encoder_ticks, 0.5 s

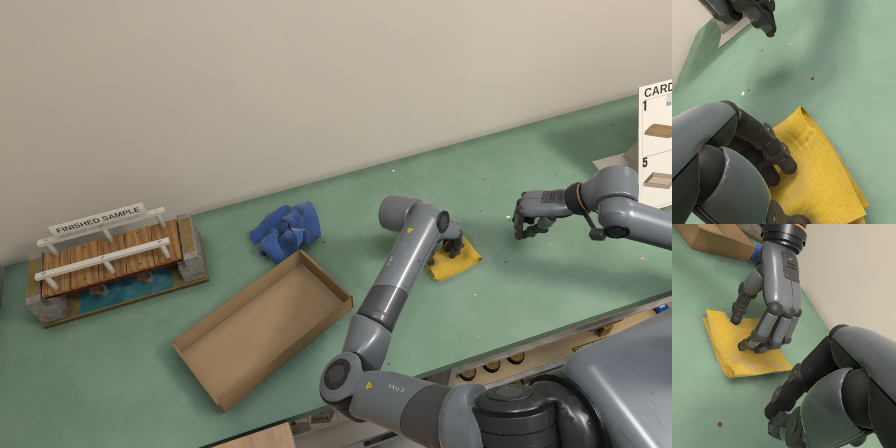R joints 10 58 -25 135 50 -58 11, 489 -130 83, 12 12 -99, 70 69 17, 0, tips 15 41 123, 24 50 125, 6 45 63, -14 43 56. L joints 41 37 -43 100 76 -70 -34, 549 29 18, 0 0 -100, -9 100 0, 36, tips 16 -19 123, 26 -72 125, 6 -72 125, -15 -72 121. Torso joints 655. Camera -50 464 1027, 60 -19 -77, -38 -92 -7
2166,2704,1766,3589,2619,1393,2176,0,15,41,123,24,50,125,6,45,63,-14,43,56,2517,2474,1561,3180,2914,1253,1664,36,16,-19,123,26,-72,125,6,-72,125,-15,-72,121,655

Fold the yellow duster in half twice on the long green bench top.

2168,2703,1765,3586,2621,1393,2175,0,17,47,121,23,42,121,6,45,63,-13,42,56,2516,2472,1558,3175,2912,1253,1660,19,17,-27,124,24,-61,124,6,-61,125,-14,-62,121,655
